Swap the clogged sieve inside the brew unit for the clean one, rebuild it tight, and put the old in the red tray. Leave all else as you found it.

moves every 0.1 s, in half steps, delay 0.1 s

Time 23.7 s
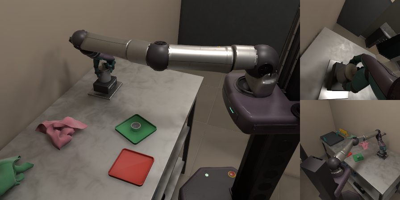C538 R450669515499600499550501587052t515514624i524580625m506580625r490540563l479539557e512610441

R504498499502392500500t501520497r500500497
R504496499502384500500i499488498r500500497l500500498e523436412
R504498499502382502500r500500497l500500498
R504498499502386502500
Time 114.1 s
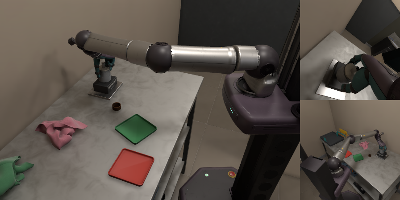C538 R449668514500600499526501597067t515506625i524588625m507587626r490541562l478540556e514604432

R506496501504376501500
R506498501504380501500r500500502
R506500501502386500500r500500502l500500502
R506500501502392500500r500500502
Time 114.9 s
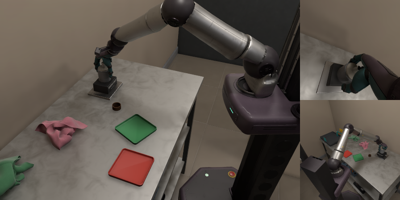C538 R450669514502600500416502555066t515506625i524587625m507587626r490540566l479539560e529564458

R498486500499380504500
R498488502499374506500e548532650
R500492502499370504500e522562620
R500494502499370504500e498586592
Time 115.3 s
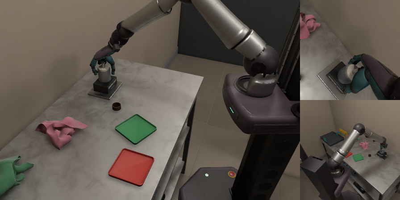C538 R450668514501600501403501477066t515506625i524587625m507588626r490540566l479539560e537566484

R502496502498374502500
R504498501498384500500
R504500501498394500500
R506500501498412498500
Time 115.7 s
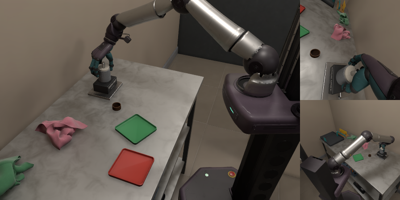C538 R449667514500600501435501424066t515506625i524587625m507588626r490540566l479539560e533585494

R506500499498432498500
R506500499500458498500
hold
R505498497500492500500
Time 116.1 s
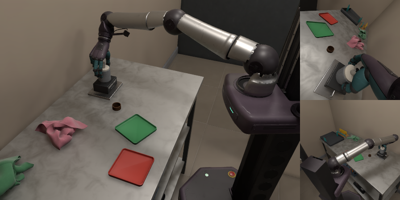C538 R449667515500600500467500405066t515506625i524587625m507588626r490540566l479539560e528603495

R505498497500498500500
hold
hold
hold
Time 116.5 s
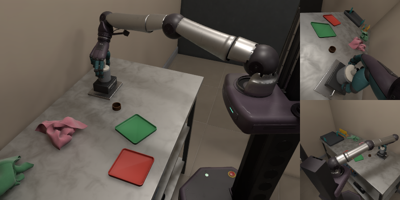C538 R450667515500600500469500405066t515506625i524587625m507588626r490540566l479539560e528603495

Rt500504500i500495500m499495500
hold
Rt500504500i500495500m500495500
Rt500504500i500495500m500494500
R502498498500502500500i500495500m500494500
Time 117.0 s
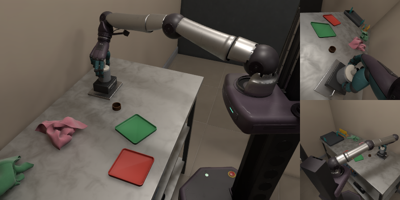C538 R450667515500600500469500405056t515510625i524581625m506582626r490540566l479539560e528603495

Rt500499500i500495500m500494500
R502498498500504500500t500503500i500499500m500498499
R504498499500506500500t500512499i499496499m500495498r500500498l500501498
R504498499500516502500t501521497i499493499m500492497r500500497l500500497
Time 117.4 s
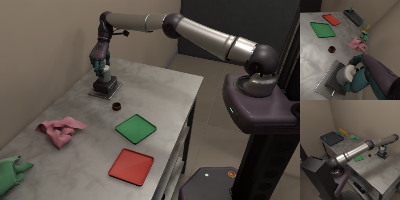C538 R450667514500600500468500405054t515510625i524579626m506579626r490540566l479539560e528602495

R502498500500530502500t501521497i499491499m500490498l501500497
R502496498500554502500t502522497i499489499m499488498r500500497l501500497
R502498498500574500500t501521497r500500497
R504498497500592500500l500500498
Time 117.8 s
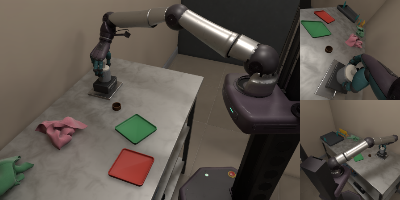C538 R450668515500600500448500414052t516512624i524578625m506579626r491540562l479539556e533587495

R504498497500608500500r500500497l500500498e535382459
R504498499502618502500
R504498499502624502500m500489497r499501497l500501498
R504498499502624500500
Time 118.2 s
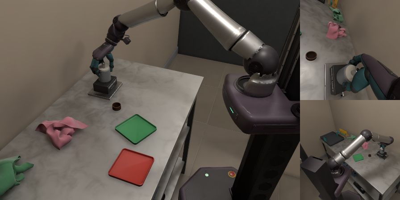C538 R449668514500600500404500471051t514512624i524578625m506579626r490540558l479540553e538568487

R506500499502624500500
R506502499502620500500t503521497m500488497r500501499l500501499
R506502499502614500500
R506502499502606500500
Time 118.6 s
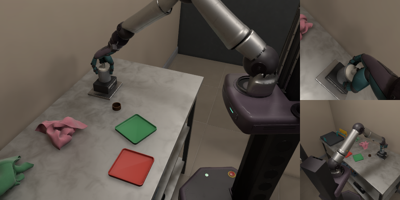C538 R449668514500600499406501534051t514514624i524580626m506581626r490541557l478541552e532562464

R506500499502602500500t502518497i499487498m500486497r500501499l500501499e417608284
R504500499502602498500
R504498497504606497500
R501498496504612497500t498519497i498487498r500501499
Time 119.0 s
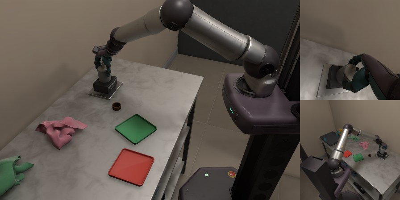C538 R450668515499600498450501586051t518514624i525580625m507580625r490542556l478542551e520582431

R503498495504616497500
R503500495502620498500
R503500495502620498500
R504500497502612498500
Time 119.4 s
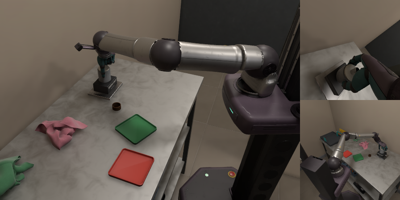C538 R449668515499600500508500600051t517513624i524580625m507580625r490543556l478542551e514603429

R504500497500602498500
R504500497500584498500
R505500497498566498500
R505498497500542500500
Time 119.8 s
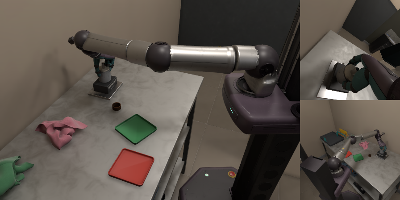C538 R449668515500600501562499578051t516513624i524579625m507580625r490543555l478542551e512611451

Rt498519497
R505498495
hold
hold
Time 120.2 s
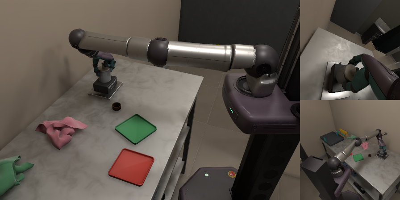C538 R449668515500600501572499569051t516513624i524579625m507580625r490543555l478542551e513612457

R504498499500500500500
hold
hold
hold
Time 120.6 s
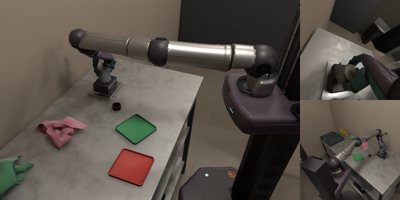C538 R449668515500600501572499569051t516512624i524578625m507579625r490543555l478542551e513612458

R504498499500500500500
hold
hold
hold
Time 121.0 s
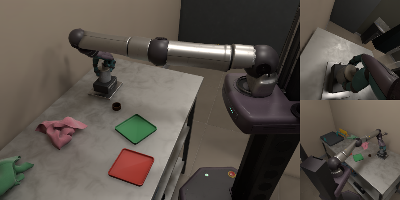C538 R449668515500600501573499569051t515512624i524578625m507579625r490543555l478542551e513612459

hold
R505498495500498500500t499512499i499494500m500494499
R505498493498496500500t500501500i500499500m500499500
R505498493498492500500t500498500i500502500m500502500
R503498495498486500500t499496500i500504500m500504500
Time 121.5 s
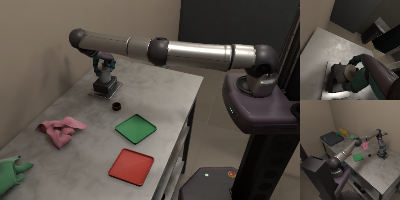C538 R450668515500600500571500570056t516510624i525580625m507581626r490543555l478542551e513612457

R501500496500468500500t499494500i499508500m500508500r500499502l500499501
R502498498500448500500t499495500i499508500r500498504l501498503
R504498497502432500500t500498500i499505500m500504500r500498507l501498506
R504496499502414500500i500501500l500500504
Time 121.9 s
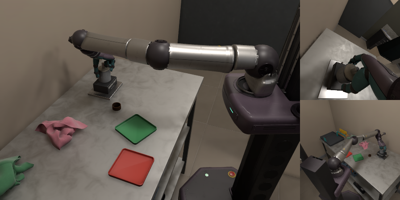C538 R449668514500600500552501585068t515505625i524588625m507588626r490541560l479540554e512608442

R504496499502394500500t500501500i500499500m500499500l500499502e518450384
R504496501502380500500r500500502l500500502
R506498501502376500500r500500502
R506498501502378500500
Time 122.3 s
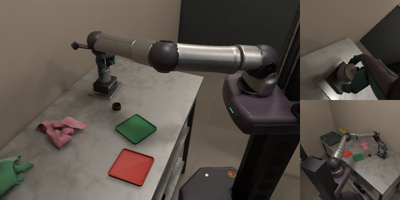C538 R449668514500600499489501599066t515506624i524587625m507587626r490541564l478540557e516596426

R506500501502384502500r500500502l500500502
R507500503502390502500
R504500501502394502500
R502496500502398502500l501499501
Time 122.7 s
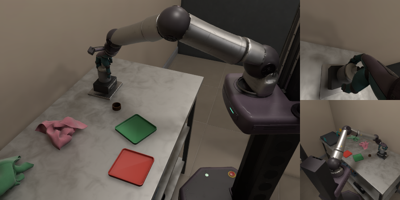C538 R450669515502600499425502566066t515506624i524587625m507587626r490541566l478540559e523571443

R500492498503396504500
R500490498501392504500e581462696
R498488500501388504500
R498488500499380504500
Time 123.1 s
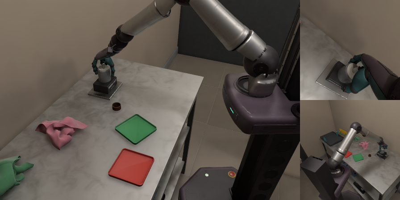C538 R450668514502600501400502509066t515506624i524587625m507587626r490541566l479539560e536562475

R500492500499374504500
R502494502498372502500
R503498504498374502500
R505498503498382500500
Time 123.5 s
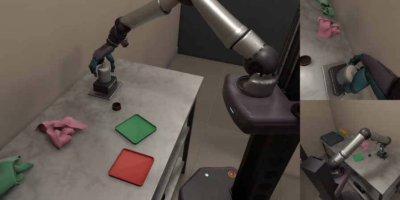C538 R449668514500600501421501439066t515506624i524587625m507587626r490541566l479539560e538574493

R504500501498390500500
R506500499498408500500
R505500497500428500500
R505500497500452500500
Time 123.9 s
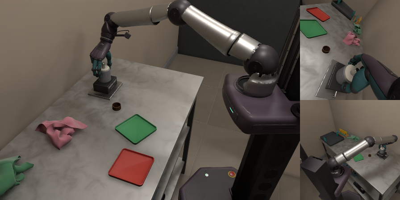C538 R449668515500600501462501407066t515506624i524587625m507587626r490541566l479539560e531595497

hold
hold
hold
hold
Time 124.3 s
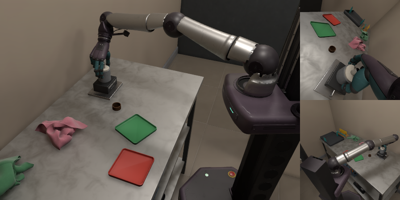C538 R450668515500600501469500405066t515506624i524587625m507587626r490541566l479539560e529602496

Rt500505500i500495500m500495500
hold
Ri500495500m500495500
R504498499500502500500t500499500i500495500m500494500
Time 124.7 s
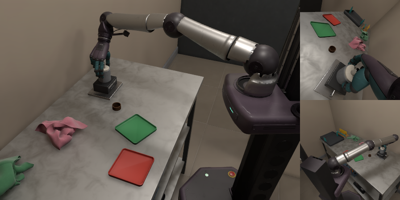C538 R450668515500600501469500405057t515510625i524582625m507582626r490541566l479539560e529603496

R504498499500504500500i500495500m500494500
R502498498500506500500i500495500m500499500
R502498500500516500500i500499500m500499499
R502498500500530500500t500508500i500497500m499495499l500500499
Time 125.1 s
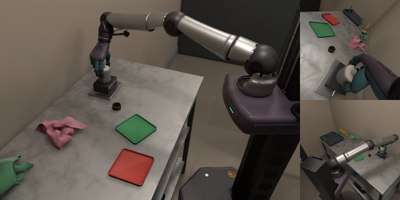C538 R450668514500600500465500406056t515508625i524579626m507580626r490541566l479539560e530600497

R502496500500554500500t501516499i499493499m499491498r500500497l500500497
R504498499500574502500t501521497i499490498m499489497l501500497e540382494
R504498499500594502500r500500497
R504498499502608502500t500521497i499489498m500488497r500500497l501501497
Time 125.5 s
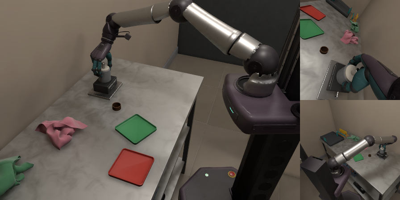C538 R449668514500600500426500432052t515512624i524578625m506579625r490540563l479539557e536582496

R504496499502618500500i499489499
R504496499502622500500r500500497
R504498499500624502500t502520497r500500497l500500498
R506500499502622502500
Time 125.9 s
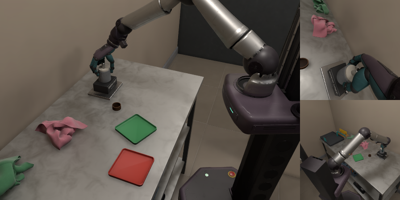C538 R449668514500600500400500498051t514512624i524578625m506579625r491540559l479540554e539565486

R508500498502618500500t503520497m500487497r499501497l500500498
R508500498502610500500
R506500499502602500500
R506500499502600500500t502518498i498486498m499485497r500501499l500501499
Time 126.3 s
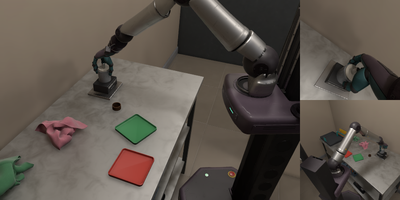C538 R449668515500600499415500553051t516514624i525580626m507581625r490541557l479540552e529563458

R506498499502600498500
R504498497502604498500e436660329
R503498495502610498500t497518497r500501499l500501499
R503498495504614497500
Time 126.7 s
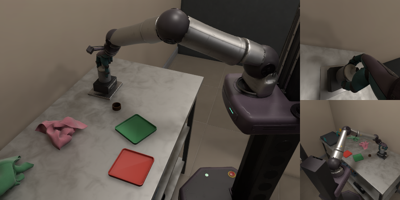C538 R450668515499600499462501592051t519513625i525579626m506579625r490542556l478541551e519586429

R503498495502620498500
R503500495501620496500
R505500495501614496500
R505500495501604496500
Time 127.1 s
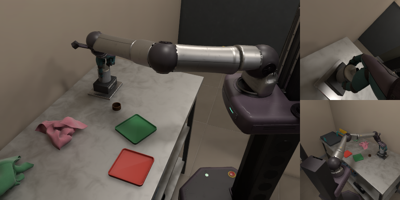C538 R449668515499600500531500595051t517512624i524578626m506579626r490542556l478542551e514605433

R505500495500588498500t497520497i498488498m500487497
R503500495500570500500
R505498495498546500500
R505498495498524500500
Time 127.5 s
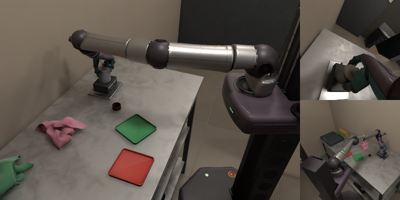C538 R449668515500600501571499571051t515512624i524578625m507579626r490542556l478542551e513611454

hold
hold
hold
R504498497500500500500
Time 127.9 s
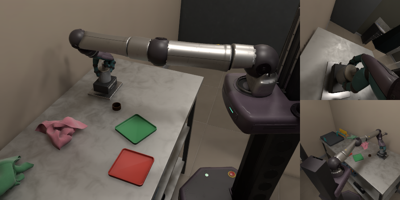C538 R449668515500600501572500569051t515512624i524578625m507579626r490542556l478542551e513612458

hold
hold
hold
hold
R504498499500500500500
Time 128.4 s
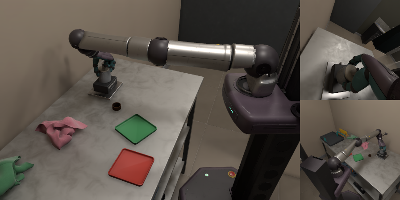C538 R449668515500600501572499569051t515512624i524578625m507579626r490542556l478542551e513612459

hold
hold
R504498497t501521497
R504498499500500500500
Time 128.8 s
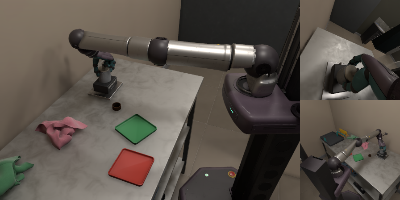C538 R449668515500600501573499569051t515512624i524578625m507579626r490542556l478542551e513612460

hold
hold
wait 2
R505498495500498500500t501512499i499494499m500493498
R505498493498496500500t500501500i500499500m500499500
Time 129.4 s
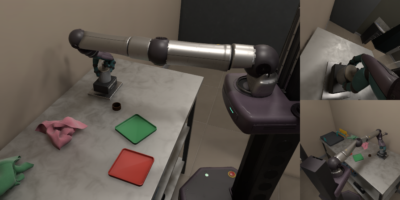C538 R449668516500600501573499569051t515512624i524578625m507579626r490542556l478542551e513612460

R504498491498492500500t500498500i500502500m500502500
R503498493498488500500t499496500i500504500m500504500
R503498493500468500500t499493500i500509500m500508500r500499502l500499501
R502498498500448500500t499496500i499508500m500508500r500499504l500499504
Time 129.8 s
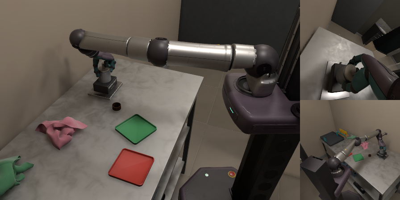C538 R450668515500600500567500574061t515507624i524583625m507583626r490542556l478541551e512610452

R504498497502432500500t500499500m500505500r500497505l500499503
R504496499502416500500i499501500m500501500r500499506l501499505
R504496501502396500500i500499500l500500503e519446388
R504496501502380500500r500501503l500500503
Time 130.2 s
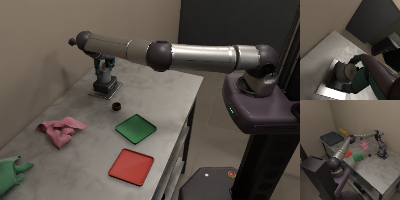C538 R449668514500600499534501594067t515506624i523588625m507588626r490540562l478540556e514603432

R506498501502374500500r500500502l500500502
R506500501502376502500r500500502
R506500501502382502500
R504500501502390502500r500500501l501500501
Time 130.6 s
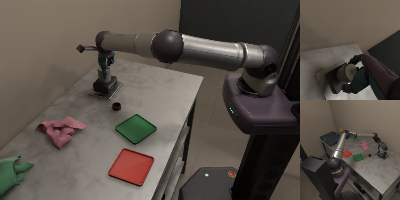C538 R450669514501600499454501589066t515506624i524587625m507588626r490540565l478540558e519582431

R502498500502396502500
R500496500500400502500l500499501
R498492500500400502500l500499501
R498488500501398504500e581468696
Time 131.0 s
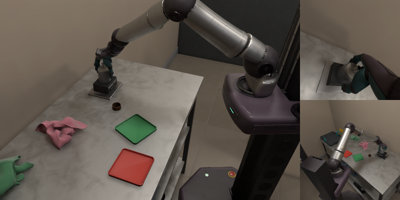C538 R451670514502600500416502554067t515506624i524587625m507588626r490540566l479539559e530563462

R496486501499392504500
R498488500499384504500
R498490502499378504500
R501492504497372505500
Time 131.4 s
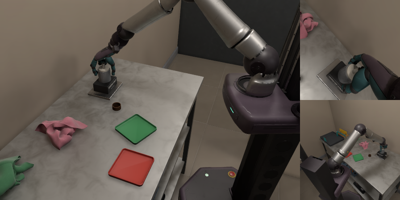C538 R450669514502600501400502492066t515506624i524587625m507588626r490540566l479539560e540566489

R501494504496374503500
R505496505498382500500
R505498503498392500500
R505498503498406500500
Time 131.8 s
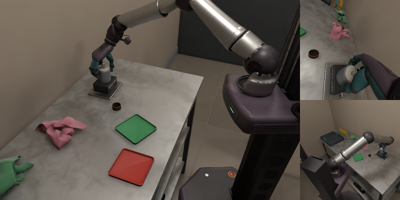C538 R449668514500600501437501422066t515506624i524587625m507588626r490540566l479539560e536584499

R504500501498426500500
R506500501500450498500
R506498499500474498500
hold
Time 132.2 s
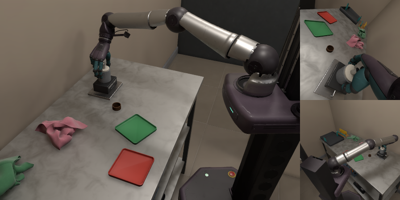C538 R449668515500600500468500405066t515506624i524587625m507588626r490540566l479539560e530603497

hold
hold
hold
Rt500505500i500495500m500495500
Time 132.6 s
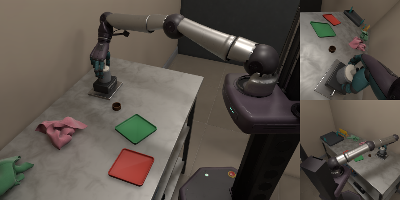C538 R450668515500600500469500405066t515506624i524587625m507588626r490540566l479539560e529604497

hold
Ri500495500m500495500
R504498497500502500500t500504500i500495500m500494500
Rt500499500i500495500
